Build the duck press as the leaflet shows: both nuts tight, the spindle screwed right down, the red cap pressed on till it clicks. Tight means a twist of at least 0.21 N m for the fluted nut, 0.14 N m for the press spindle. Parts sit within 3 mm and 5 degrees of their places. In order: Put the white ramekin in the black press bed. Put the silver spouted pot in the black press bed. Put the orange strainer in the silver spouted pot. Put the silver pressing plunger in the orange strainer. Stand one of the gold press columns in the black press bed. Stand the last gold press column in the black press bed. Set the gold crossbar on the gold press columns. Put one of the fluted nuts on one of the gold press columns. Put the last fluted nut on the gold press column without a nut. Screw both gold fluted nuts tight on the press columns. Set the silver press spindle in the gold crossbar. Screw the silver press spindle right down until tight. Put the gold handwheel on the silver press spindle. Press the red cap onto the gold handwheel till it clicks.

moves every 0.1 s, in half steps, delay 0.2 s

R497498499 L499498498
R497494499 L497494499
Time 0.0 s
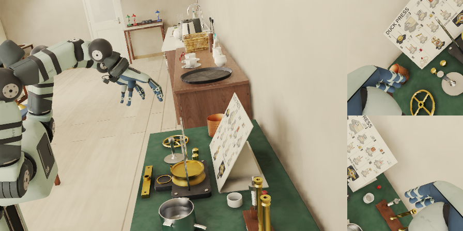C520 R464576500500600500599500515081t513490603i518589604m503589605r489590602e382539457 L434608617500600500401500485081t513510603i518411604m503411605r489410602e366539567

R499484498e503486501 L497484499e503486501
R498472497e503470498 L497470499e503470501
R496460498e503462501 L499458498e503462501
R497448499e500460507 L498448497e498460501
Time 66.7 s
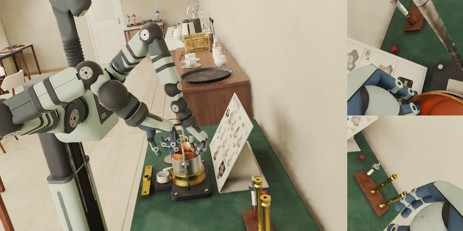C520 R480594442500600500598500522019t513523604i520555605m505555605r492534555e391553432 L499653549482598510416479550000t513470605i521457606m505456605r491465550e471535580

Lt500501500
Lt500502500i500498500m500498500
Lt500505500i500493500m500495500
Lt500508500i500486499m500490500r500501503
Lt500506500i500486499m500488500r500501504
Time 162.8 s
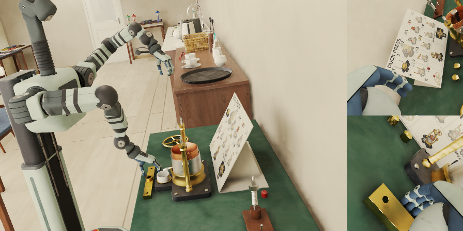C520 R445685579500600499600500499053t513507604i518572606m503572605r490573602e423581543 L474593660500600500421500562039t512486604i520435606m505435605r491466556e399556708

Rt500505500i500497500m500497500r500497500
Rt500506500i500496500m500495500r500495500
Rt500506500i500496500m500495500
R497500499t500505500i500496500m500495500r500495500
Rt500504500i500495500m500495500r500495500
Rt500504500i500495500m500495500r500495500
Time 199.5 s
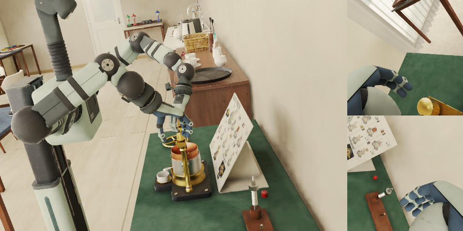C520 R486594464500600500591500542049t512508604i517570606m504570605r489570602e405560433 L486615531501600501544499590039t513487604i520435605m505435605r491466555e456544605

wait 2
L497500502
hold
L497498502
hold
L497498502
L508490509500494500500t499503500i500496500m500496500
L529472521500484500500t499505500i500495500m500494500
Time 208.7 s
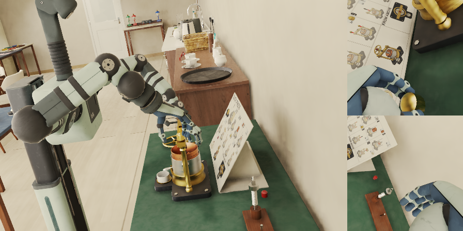C520 R486594464500600500591500542049t512508604i517570606m504570605r489570602e405560433 L497673618500600500426499568021t512479604i519445605m504445605r491464547e439573666

L494406470498466501500
L492410467501466502500
L491408462500468500500
L490410461500468500500
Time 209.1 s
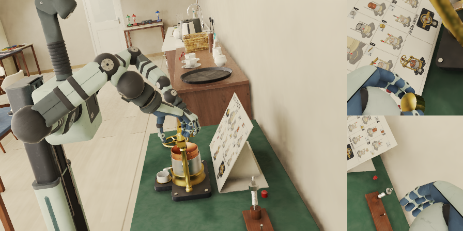C520 R486594464500600500591500542049t512508604i517570606m504570605r489570602e405560433 L496654612499600499412499548021t512479604i519445605m504445605r491464547e435562667

L488412457501466502500
L486412451499466503500
L484418445498466501500e520430430
L481426440500468500500
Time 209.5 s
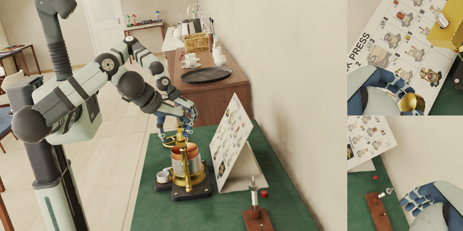C520 R486594464500600500591500542049t512508604i517570606m504570605r489570602e405560433 L494634603499600500403499525021t512479604i519445605m504445605r491464547e438547657

L478436435498476501500
L475448432498482501500
L479472441
L484492455
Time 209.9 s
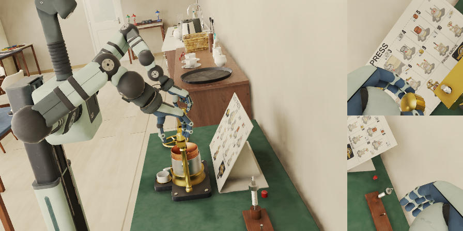C520 R486594464500600500591500542049t512508604i517570606m504570605r489570602e405560433 L490619589499600498400499504021t512479604i519445605m504445605r491464547e440533640

L491500477
L497500495
hold
hold
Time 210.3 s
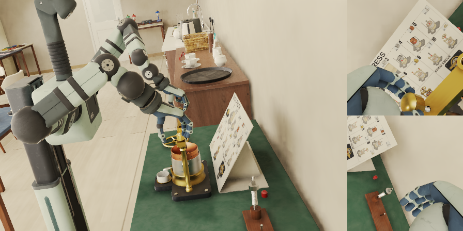C520 R486594464500600500591500541049t512508604i517570606m504570605r489570602e405560433 L487617581498600499400498501021t512479604i519445605m504445605r491464547e442531633

hold
hold
L497506502
L498512504
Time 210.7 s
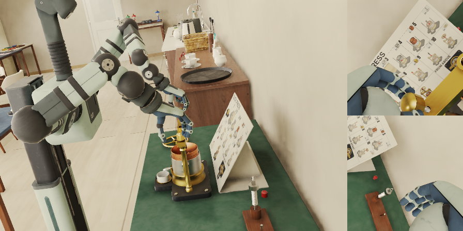C520 R486594464500600500591500542049t512508604i517570606m504570605r489570602e405560433 L487617581498600498400498501021t512479604i519445605m504445605r491464547e442531633

L498512504
L497508502
L497504502
hold
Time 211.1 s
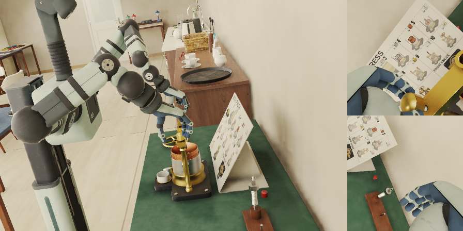C520 R486594464500600500591500541049t512508604i517570606m504570605r489570602e405560433 L487619581498600498400498501021t512479604i519445605m504445605r491464547e443532633

hold
L498498501
hold
L498502501
L497506502
L497510502
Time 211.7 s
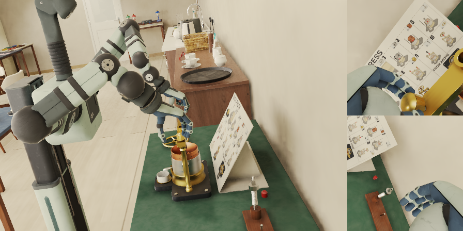C520 R486594464500600500591500542049t512508604i517570606m504570605r489570602e405560433 L487620581498600498400498501021t512479604i519445605m504445605r491464547e443532632

L497510502
L498512504
L498516504
L497516507t501480493m501508497
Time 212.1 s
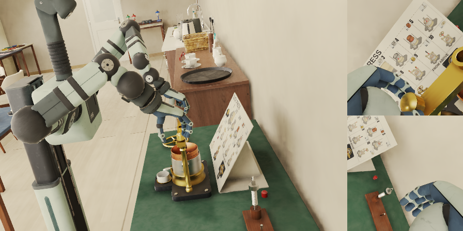C520 R485594464500600500591500542049t512508604i517570606m504570605r489570602e405560433 L487621580499600498400499501021t513479604i519446605m504445604r491464547e444533632

hold
hold
hold
hold
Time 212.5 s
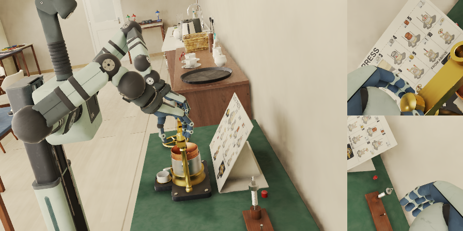C520 R486594464500600500591500542049t512508604i517570606m504570605r489570602e405560433 L487624581498600498400498501021t513479604i520446605m506444605r491464547e445534632

hold
Rt500498500i501503500m500501500r500499500
Rt500493501i501509501m500506501r500488496
Rt500486500i502515500m501513501r501471483
Rt500484499i502514499m502517500r502466464
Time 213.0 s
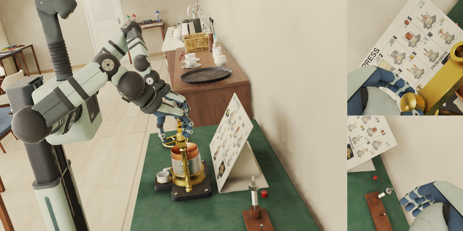C520 R486594464500600500591500542054t512506605i518574606m504572606r489567601e405560433 L487624581498600498400498501021t513478604i520445605m506444605r491464547e445534632

Ri501509498m502513499r502478461
Rr501493473
Ri500502499m500503499
Rr500500496
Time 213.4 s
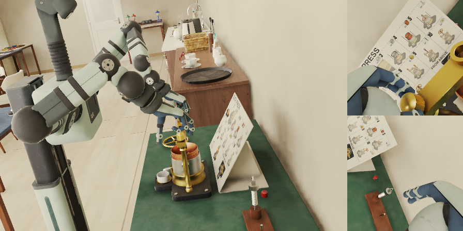C520 R486594464500600500591500542081t512491604i520588605m506588606r491534559e405560433 L487624581498600498400499501021t513478604i520445605m506444605r491464547e445534632

R497498507500498500500t500505501i500498501m500499500 L498498501500506500500
R493500529500490500500t500509501i500497500m500495500 L497498502500540500500e481500540
R490502556500484500500t500511501i500494500m500492500 L497498502499578498500e461496568
R493506578499478498500t500511500i500491500m500490500 L498498504497596499500e460502569
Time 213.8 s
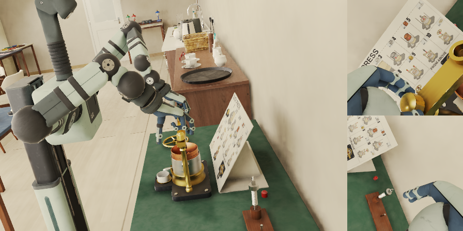C520 R485594466500600500590500545079t512495604i519585606m505588605r491534556e405560433 L487624581498600499401498515021t512478604i519446605m506444605r491464547e443534636

R498510593500472500500t500511500i501490500m500489500 L498498504497602499500
R503516597500468500500t500510500i501490500m500489500 L498498504498604497500
R507522599500468500500t500505500i500491500m500489500 L499500503496608498500t501481494i499510497m499510496
R507524599502468499500t500504500i500496500m500495500 L499500503497606499500
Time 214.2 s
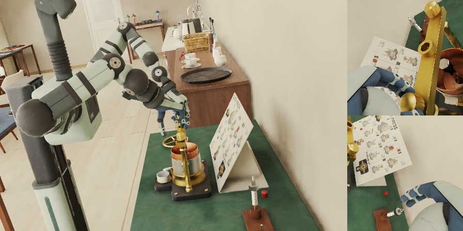C520 R485597485500600499579500562053t512508605i520573606m505574605r491534555e410555436 L487624581498600499438500579021t513478604i520445605m506444605r491464547e437538650

R507526599502468499500t501500500i500500499e556482529 L499498503499608498500
R506530598500468500500t501510499i500496499m500496499r500500499e561486533 L499500503499608498500
R505534596501468502500t500501500i500498500m500498500r501500500 L499500503499606498500
R502536595503468501500t500499500 L499500503499608498500
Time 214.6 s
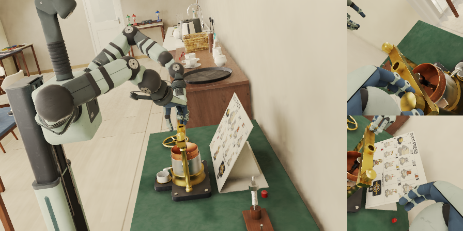C520 R487604510500600499558501581039t513515604i520567605m505567605r491534555e422551443 L487624582499600498526502597021t513478604i520445605m505444605r491464547e444541644

R499540590502468499500 L498500501499606498500
R493540578501472497500 L498500501499606498500
R489534561502478499500 L498500501499606498500
R490522536502486499500 L497498499500574500500
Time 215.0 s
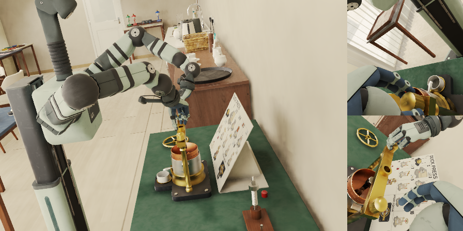C520 R487612527500600500541500591042t513512605i520567605m505567605r492534555e435549452 L487624582499600498583502556021t513477604i520445605m505443605r491464547e453540622

R495508513 L497498499503532501500
R495498503500500500500
hold
hold
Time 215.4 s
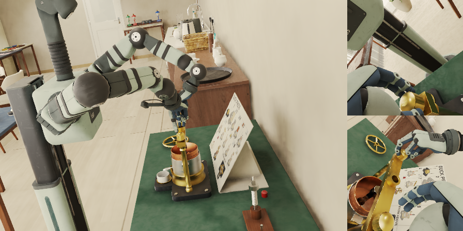C520 R486615531500600500535500594042t513512605i520567605m505567605r492534555e438549455 L487624582498600499597502525021t513478604i520445605m505444605r491464547e454540611

hold
hold
R498500501 L496500501t500482495m500511496
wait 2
R498514501 Lt500483495i499509497m500509496
R500530500 L497500499499496498500t500492498i499504499m500504499
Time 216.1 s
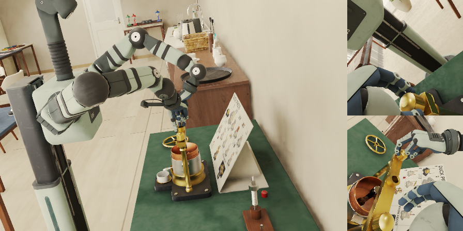C520 R486615531500600500535500594042t513512605i520567605m505567605r492534555e438550455 L487624582498600499597502525021t513479604i520446605m505444605r491464547e454540611

R500536500 L497500499501490497500t500499500i500499500m500499500
R497534499500494500500 L497500499503480498500t500501500
R497518499500458500500e519514514 L498500501502444499500i500499500m500499500
R500506500500420500500e534502535 L498500501500410500500i500499500m500499500
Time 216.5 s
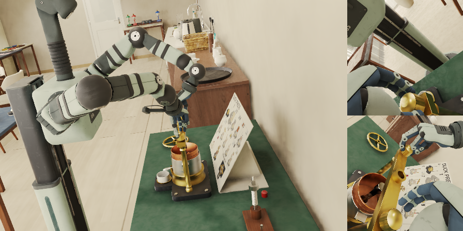C520 R486622531500600500533500594042t513512605i520567605m505567605r492534555e440553455 L487624582500600500594500533024t513480604i521445605m506443605r491464547e453540613

R501498504500406500500 L498500504500396500500t500501500i500498500m500498500
R499498506500402500500 L497500507500392500500t501504500i499494500m500495500r500501501
R495498503499402498500 L495498503499394498500t501509500i499490500m500492500r500501504e458506599
R496498501499402498500 L497496499499394498500t500507500m500493500r500501504
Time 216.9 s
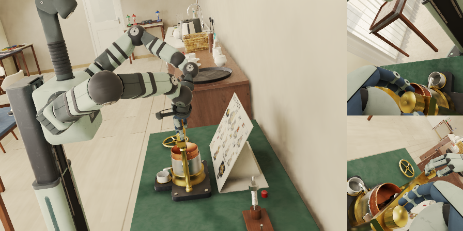C520 R487623531500600500467500594042t513512605i520567605m505567605r492534555e448550466 L487624582500600501546500589029t513482604i520441605m506440605r491464547e448539635

R496496501500402500500 L497496499500392500500t500503500r500501505
R497498502501404502500 L498498501500394500500r500501504
R497500499500402500500 L499498498500392500500r500501504
R498500497500404500500 L501498497499394498500
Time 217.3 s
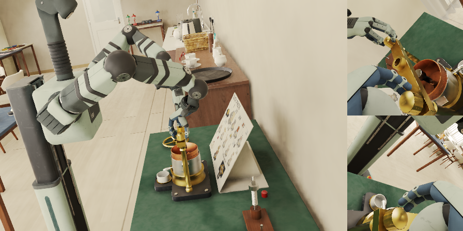C520 R487623532500600500411499546042t513512605i520567605m505567605r492534555e454542494 L486624582499600500465499594043t513488604i520433605m506433605r491466553e438539650

R498498497500408500500 L501498497501400497500e504468453
R498498497500416500500e483498592 L499498498502408499500e517468433
R495500496500440500500 L499498496500410500500
R495500496502470499500 L499498496500410500500
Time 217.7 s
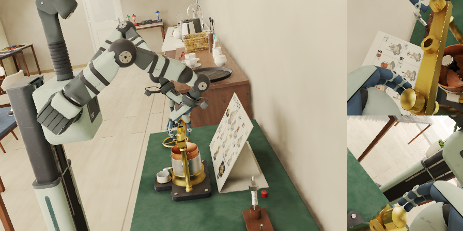C520 R487623532499600500402499480042t513512605i520567605m505567605r492534555e451539518 L487624583500600500410500544042t513488604i520433605m506433605r491467555e438532641

L499498496502422499500
R499498498500500500500 L499498496501454497500
hold
R498500504
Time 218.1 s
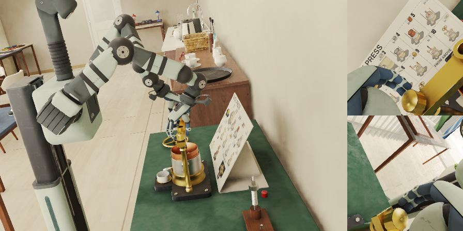C520 R487623531500600500406500467042t513512605i520567605m505567605r492534555e449539523 L487624582500600500400500492042t513488604i520433605m506433605r491467555e441525619

hold
hold
hold
R497500495 L497498495
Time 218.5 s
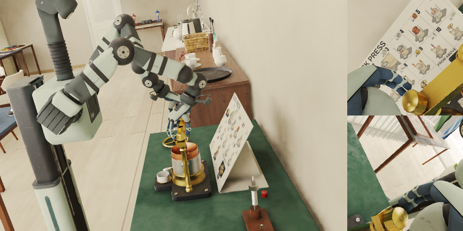C520 R487623532500600500406499467042t513512605i520567605m505567605r492534555e449539523 L487624582501600500400501491042t513488604i520433605m506433605r491467555e441525619

R497500495 L497500495
hold
hold
Rt500501500i500499500m500499500 Lt500499500m500501500
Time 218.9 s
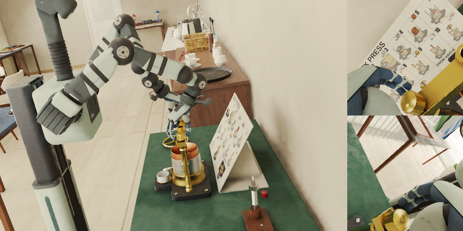C520 R487623531500600500406500467042t513512605i520567605m505567605r492534555e449539523 L487624582501600500400501491042t513488604i520433605m506433605r491467555e441525619

Rt500504500i500496500m500496500 L497498499t500496500i500504500m500504500
Rt500505500i500495500m500495500 Lt500495500i500505500m500505500
Ri500495500m500495500 Lt499495500i500505500m500505500
Rt500504500i500495500m500495500 Lt499496500i500505500m500505500
Rt500504500i500495500m500495500 Lt500496500i500505500m500505500
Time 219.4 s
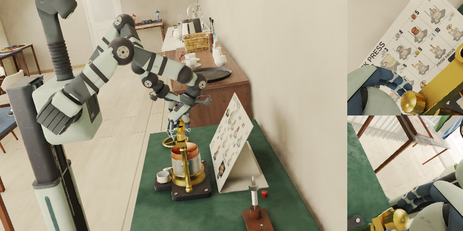C520 R487623531500600500406500467033t513516605i520562605m505562605r492534555e449539523 L487624582500600500400500491033t513484604i520438605m506438605r491467555e441525619

Rt500504500i500495500m500495500 Lt500496500i500505500m500505500
Rt500504500i500495500m500495500 Lt500496500i500505500m500505500
Rt500499500i500495500m500499500 L497498499500502500500t500499500i501500500m500501500
R497500499502528499500t500502500i500499500m500498500 L497500499501530502500t501494499i500503499m500503499e494504538
